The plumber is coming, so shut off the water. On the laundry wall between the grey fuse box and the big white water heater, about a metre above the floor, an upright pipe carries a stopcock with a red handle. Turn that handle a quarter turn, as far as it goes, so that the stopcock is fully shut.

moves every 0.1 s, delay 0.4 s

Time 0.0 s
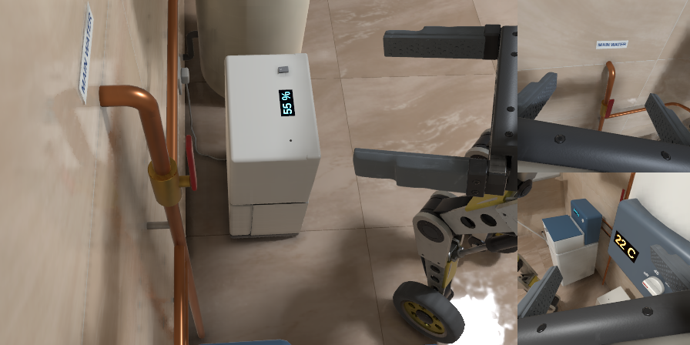C562 R597606466451536420414465537110e671639502 L525583309408531525530509595110e578561367

hold
L497506504500499498500e504499506
L493516510501497495500e506500515
L489526516501494492500e499509525
L486535521501493490500e491519533
L483539523501492489500e488526536
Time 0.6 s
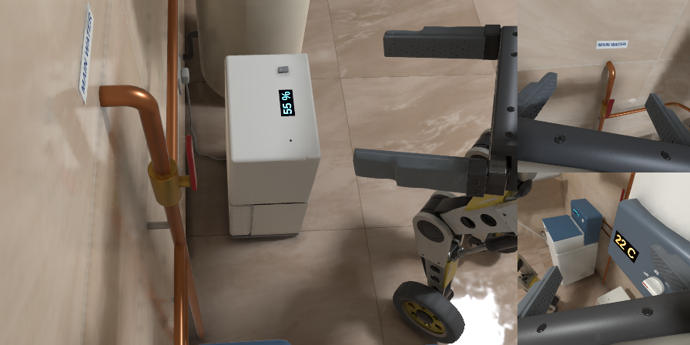C562 R597606466451536420414465537110e671639502 L525583309408532525529509595110e578561367

L483540523501492488500e487531536
L483540522501492488500e487535534
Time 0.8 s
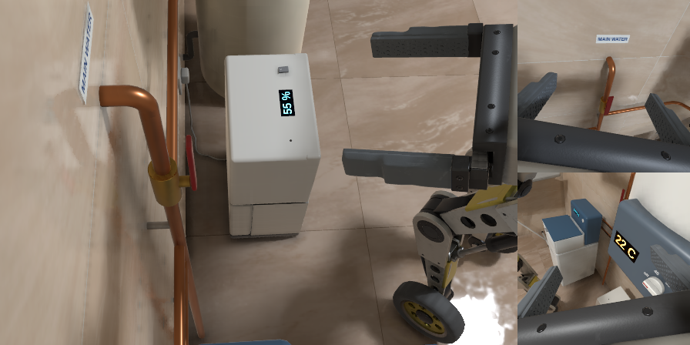C562 R597606466451536420414465537110e671639502 L523588312409535523527507596110e579560370

L482540521501492488500
L481540519501492488500
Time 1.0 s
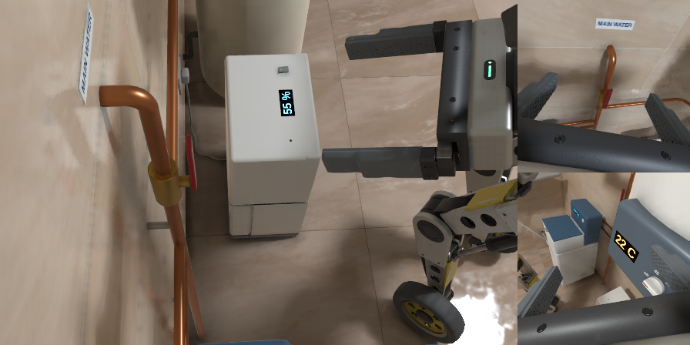C562 R597606466451536420414465537110e671639502 L520596317411543518522505597110e578564377

L480539518501492488500
L478539516501492488500
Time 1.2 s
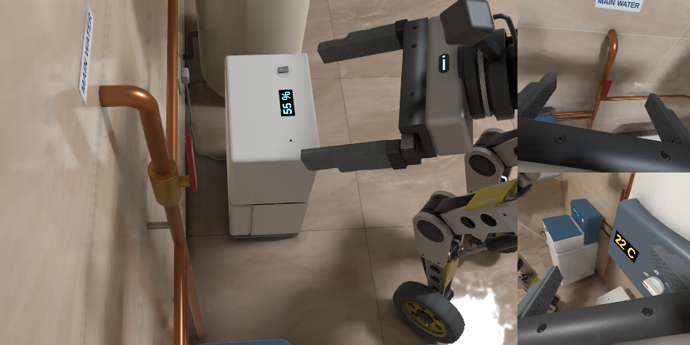C562 R597606466451536420414465537110e671639502 L516605322415550512516503599110e575571385

L476539514501492488500
L478534509501493490500
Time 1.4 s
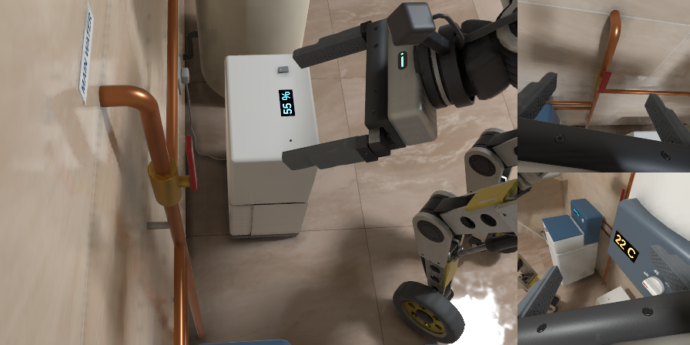C562 R597606466451536420414465537110e671639502 L513614327419558507510501599110e573579392

L483525504501494493500
L489515501500496496500
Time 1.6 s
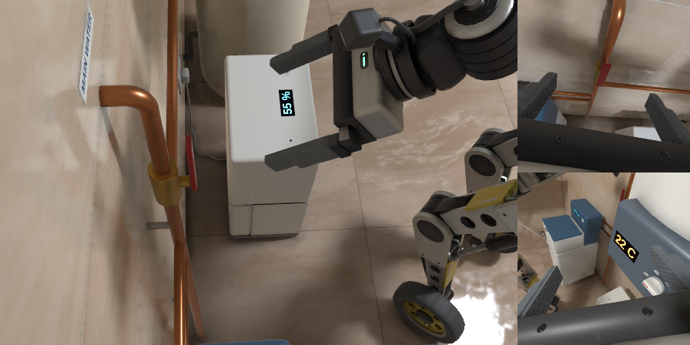C562 R597606466451536420414465537110e671639502 L508622331424565503504500600110e572586397

L496506500500499498500
hold
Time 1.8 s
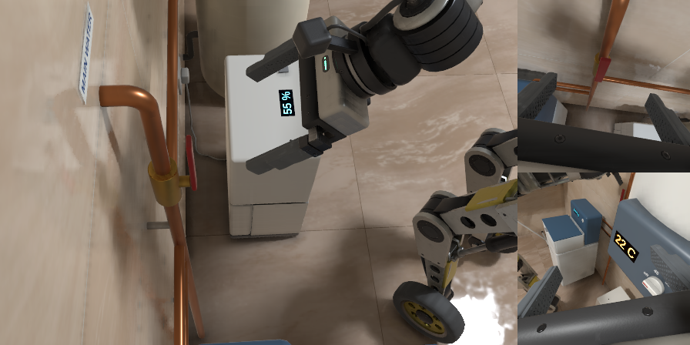C562 R597606466451536420414465537110e671639502 L503631334430572499498500600110e571593400

hold
L499500500500500500484
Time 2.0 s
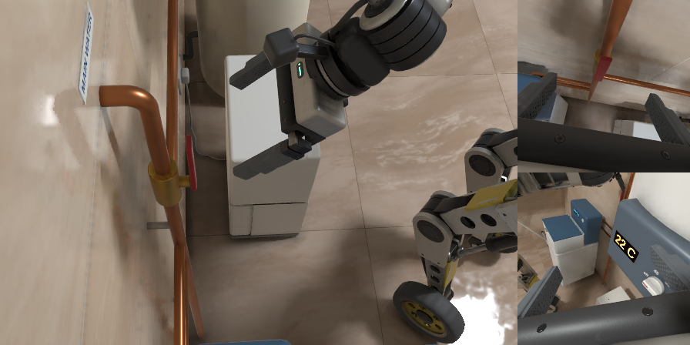C562 R597606466451536420414465537110e671639502 L500636334434575496494500600110e569597401

L492506499
L484513497500500500469
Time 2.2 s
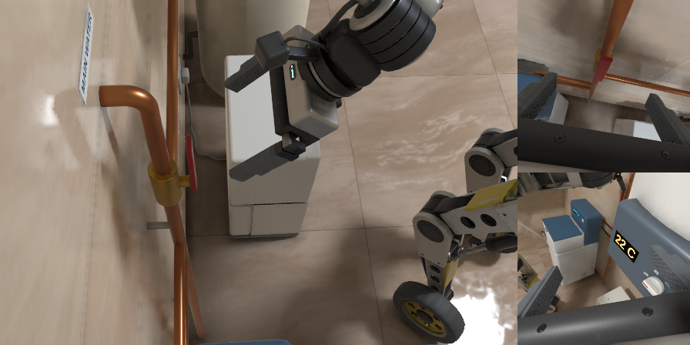C562 R597606466451536420414465537110e671639502 L499636335435576496493500600110e569598401

L477519497
L475521497500501500483
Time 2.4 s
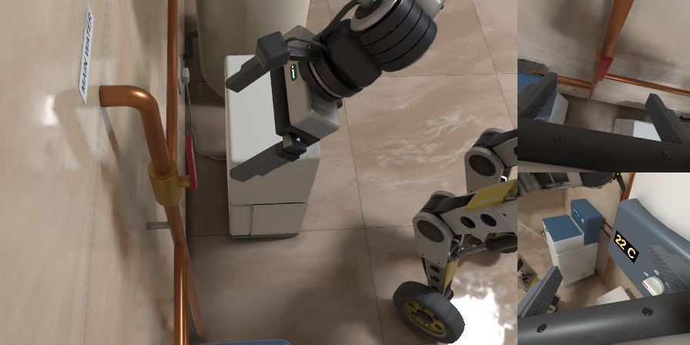C562 R597606466451536420414465537110e671639502 L499636334435576496494500600110e569598400

L478520497
L482517497500500501484e491508492
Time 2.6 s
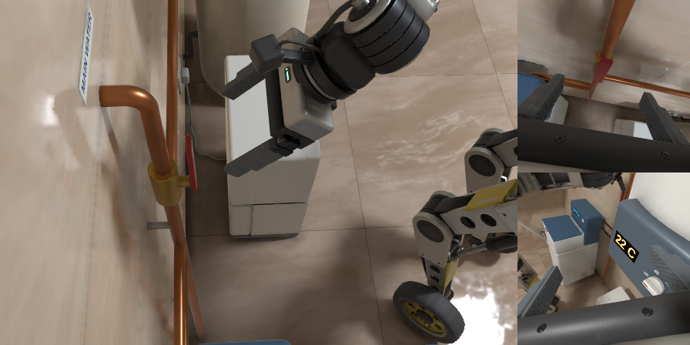C562 R597606466451536420414465537110e671639502 L497638334435576496493500600080e568598400

L487513498e495505496
L492509500
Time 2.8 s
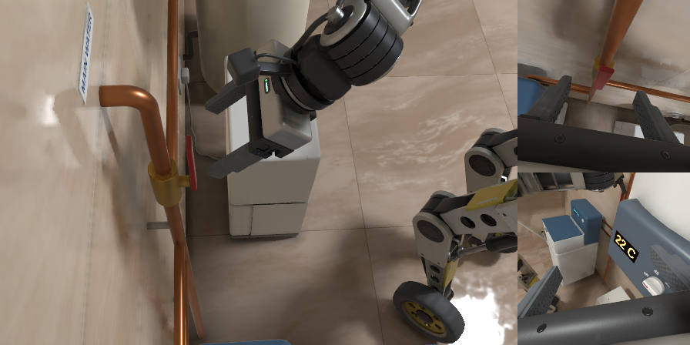C562 R597606466451536420414465537110e671639502 L491643334435576496494500600063e565601398

L496505500
hold
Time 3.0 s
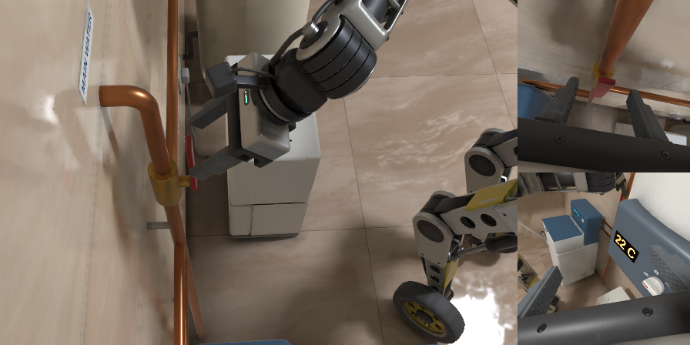C562 R597606466451536420414465537110e671639502 L487647333435576497494500600046e562604396

hold
L500499500500500500460
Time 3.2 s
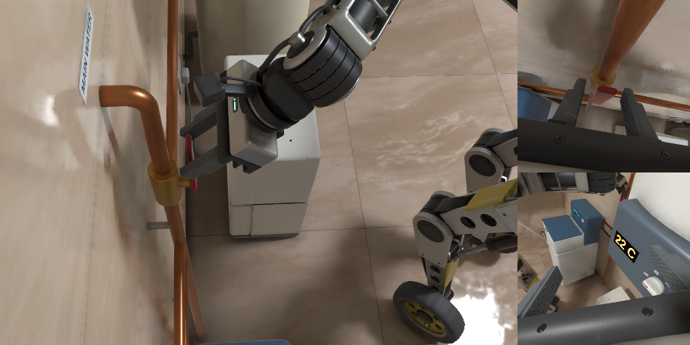C562 R597606466451536420414465537110e671639502 L484649333434575496494500600044e561605395

L500499500500500500460
L500500500500500500467
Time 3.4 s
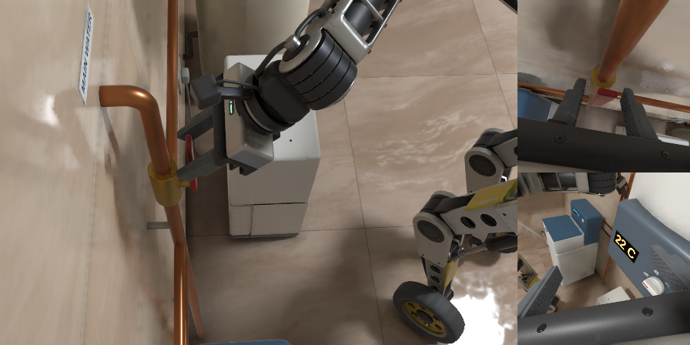C562 R597606466451536420414465537110e672639502 L484650333434575496494500600044e560606395

hold
hold
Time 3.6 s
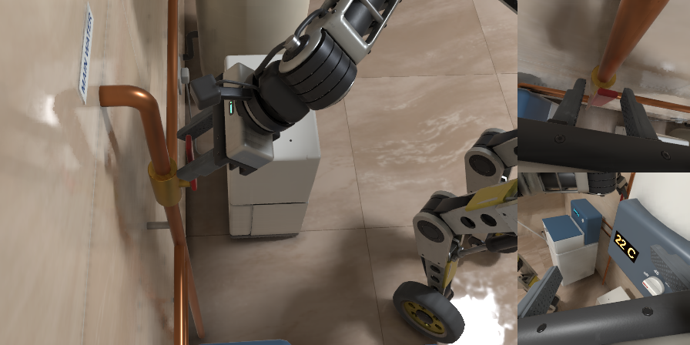C562 R597606466451536420414465537110e672639502 L484650333434575496494500600044e560606395

hold
L501500498503500500500
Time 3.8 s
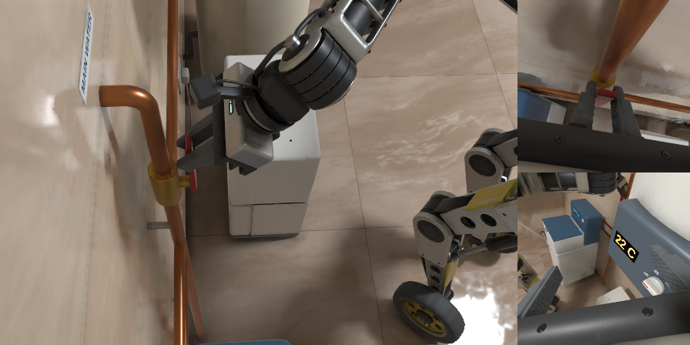C562 R597606466451536420414465537110e672639502 L484650333434575496494500600020e560606395

L501500496507501501500
L501500493512501501500
L501501491515500501500
L501502490518500502500
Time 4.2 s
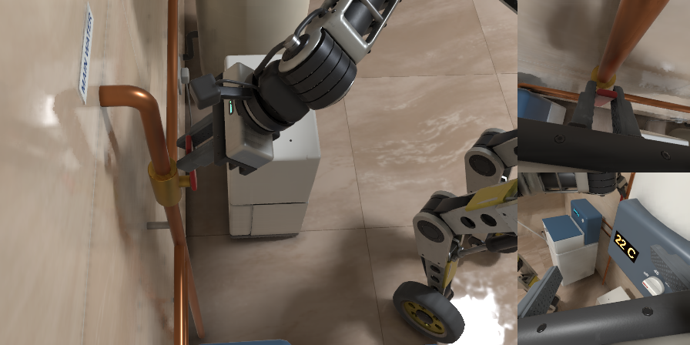C562 R597606466451536420414465537110e672639502 L484650333434575496494500600020e560606395

L501503489520500502500
L501504489520500502500
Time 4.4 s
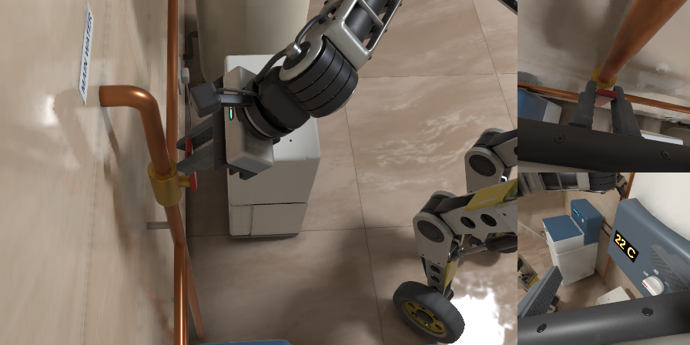C562 R597606466451536420414465537110e672639502 L484650332434575501494494600020e559604393

L501504489520500502500
L501505490520500502500
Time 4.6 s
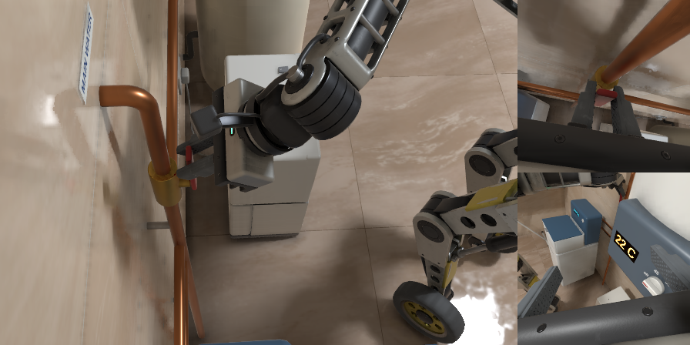C562 R597606466451536420414465537110e672639502 L484650330433574509494482598020e557602388

L501506490520500502500
L501507491520500502500
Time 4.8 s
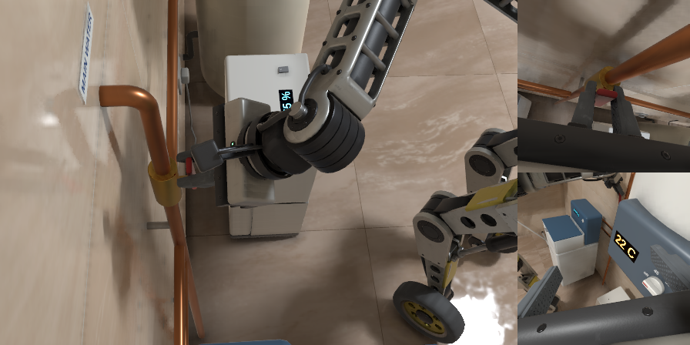C562 R597606466451536420414465537110e672639502 L484651328433571520495468595020e554599382

L501507492520500502500
L501508492520500502500
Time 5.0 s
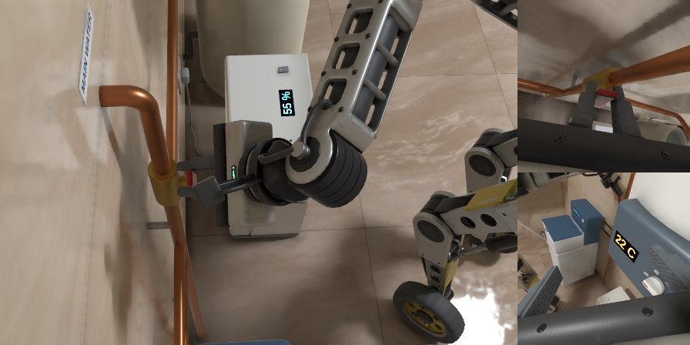C562 R597606466451536420414465537110e672639502 L484652325432567530495455589020e551597374

L501509493520500501500
L500509494520500501500
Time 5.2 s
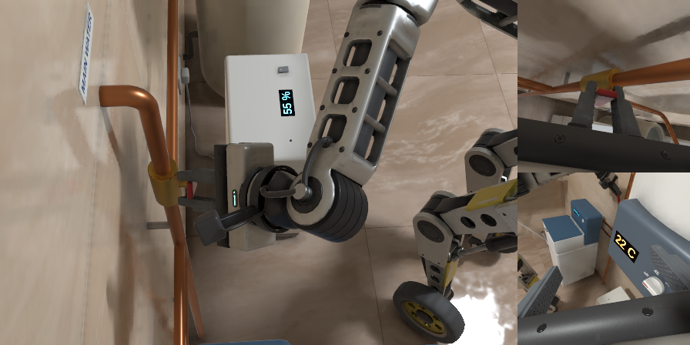C562 R597606466451536420414465537110e672639502 L484653323432561540496442582020e549596366

L500510494520500501500
L500510495521500502500
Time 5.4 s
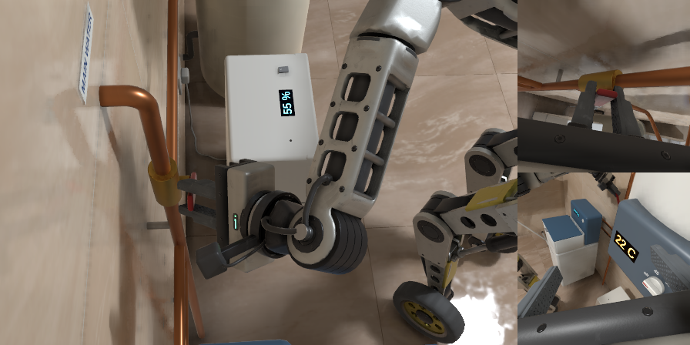C562 R597606466451536420414465537110e672639502 L484655321431554548496431572020e547596358

L500510496520500502500
L500510497520500501500
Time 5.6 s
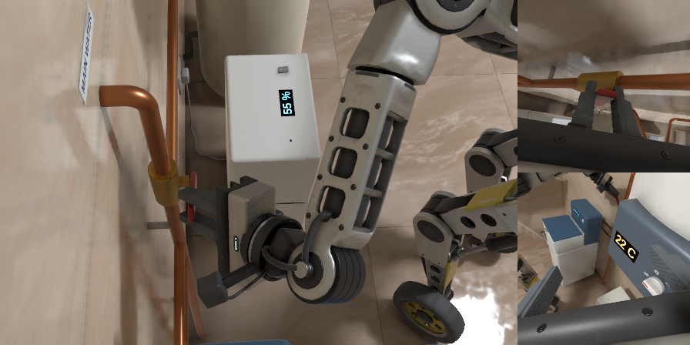C562 R597606466451536420414465537110e672639502 L484656320431546555497422562020e546597350

L500511498520500501500
L500511499519500501500
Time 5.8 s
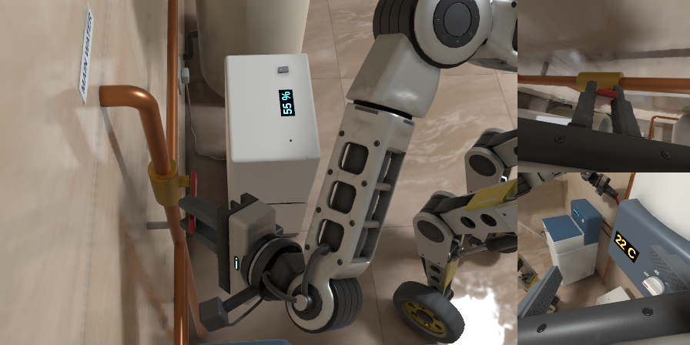C562 R597606466451536420414465537110e672639502 L485659318431537562498413550020e546599343

L499509500517500501500
L499508501515500501500
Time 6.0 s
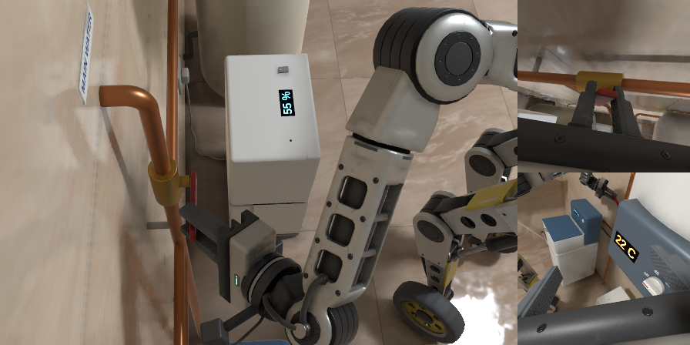C562 R597606466451536420414465537110e672639502 L485661317430527566498407537020e546602335

L499507501513500501500
L499505502510500500500
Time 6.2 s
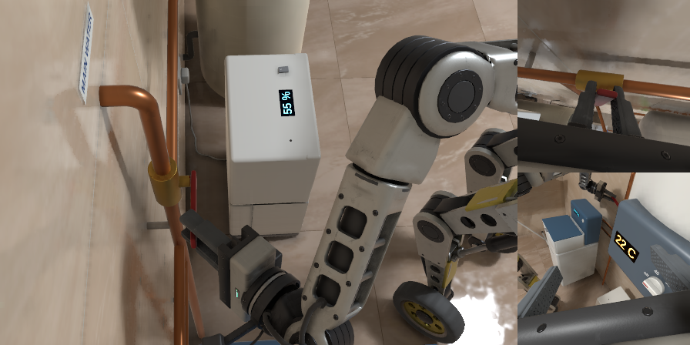C562 R597606466451536420414465537110e672639502 L485663316430517569499403523020e546606329

L499504502508500500500
L499503502507500500500
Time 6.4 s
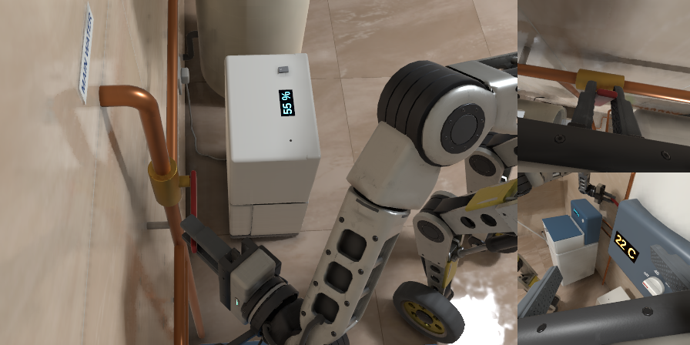C562 R597606466451536420414465537110e672639502 L485665316430509571500401512020e547609324

L499502502506500500500
hold
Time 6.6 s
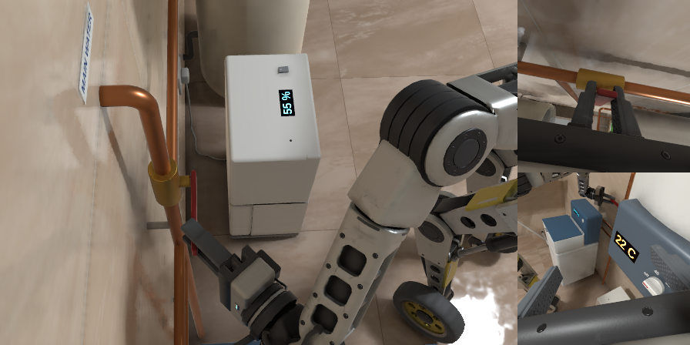C562 R597606466451536420414465537110e672639502 L485666316430503571500400504020e548612320

hold
L499501502504500500540
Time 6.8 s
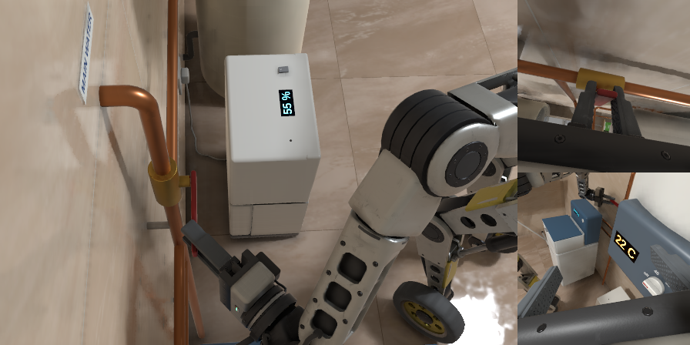C562 R597606466451536420414465537110e672639502 L485667316430499571501400500020e549614318

L499501502503500500540
L500500501502500500540
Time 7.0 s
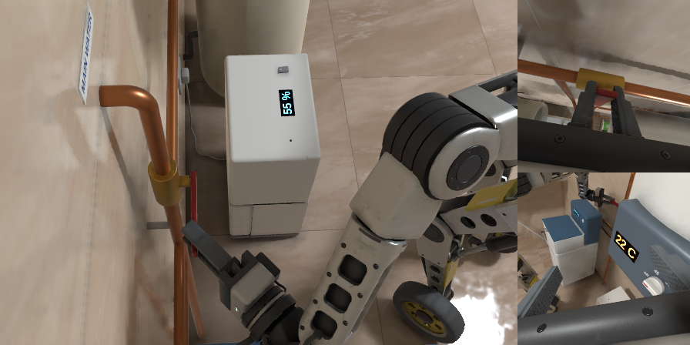C562 R597606466451536420414465537110e672639502 L485667316430499571501400499020e549615317

L503499499501500500540
L512499495500500500538
L523499489e507492489
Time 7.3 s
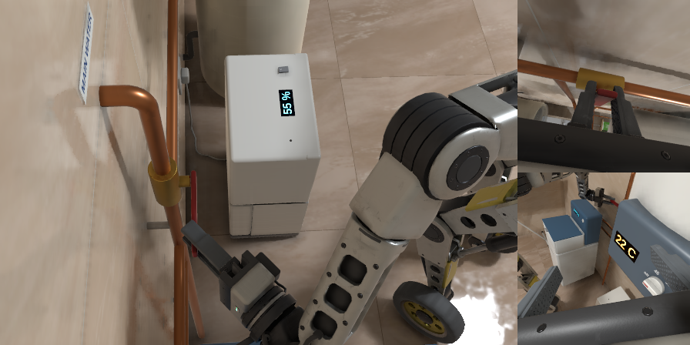C562 R597606466451536420414465537110e672639502 L485667316430499571500400499031e549615317

L536497486e512486482
L545495484e514485481
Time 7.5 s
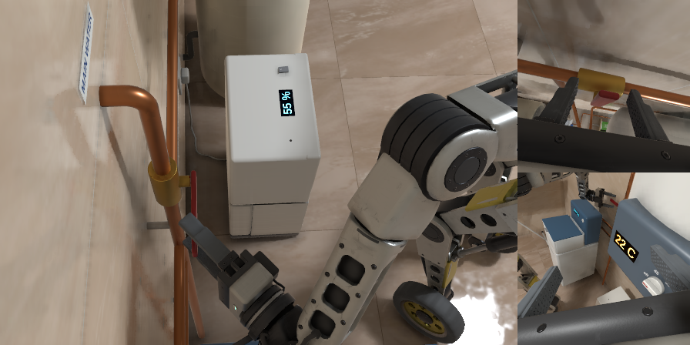C562 R596606466451536420414465537110e672639502 L484667316430498571500400498072e549615317

L548493486e513486484
L547492488e512487487
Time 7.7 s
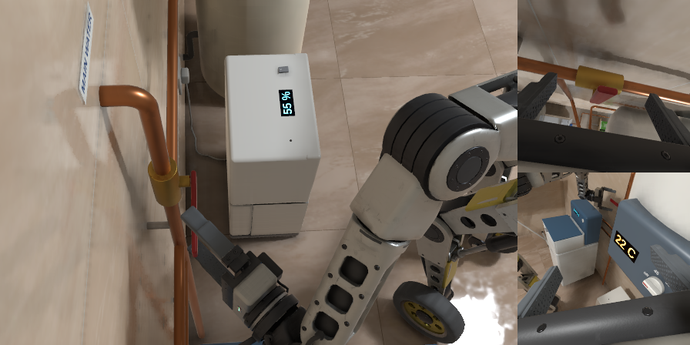C562 R597606466451536420414465537110e672639502 L487667315430498571500400498110e549614317

L539492491e510489490
L528494494e507493493
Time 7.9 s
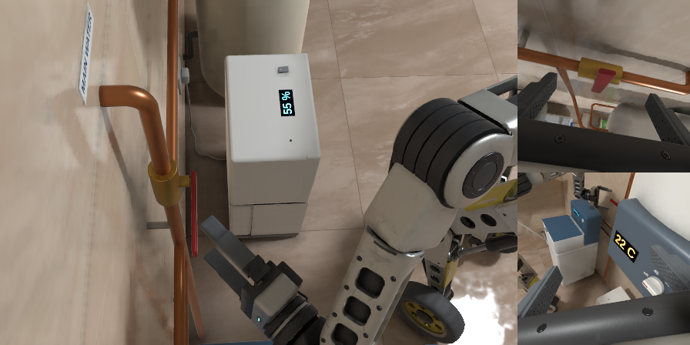C562 R596606466451536420414465537110e671639502 L494667312430498571500400498110e552611313

L514497497e504497496
L504499499
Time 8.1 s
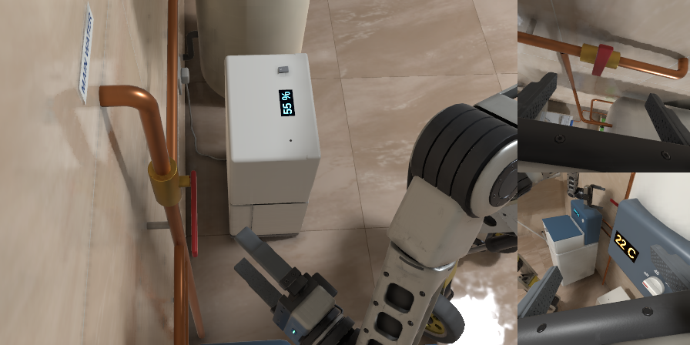C562 R597606466451536420414465537110e671639502 L504665308430498571500400498110e554608310

hold
hold
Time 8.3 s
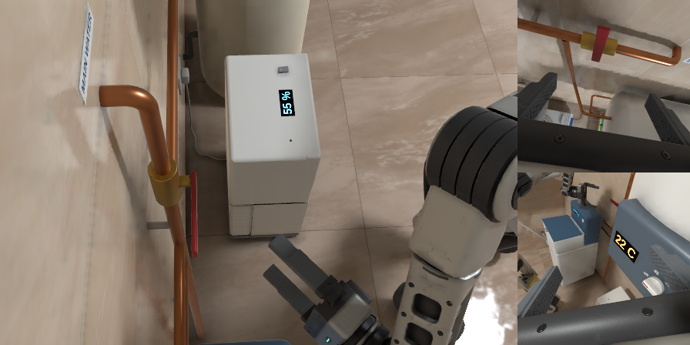C562 R597606466451536420414465537110e671639502 L513663306430498571500400498110e557605308

hold
hold
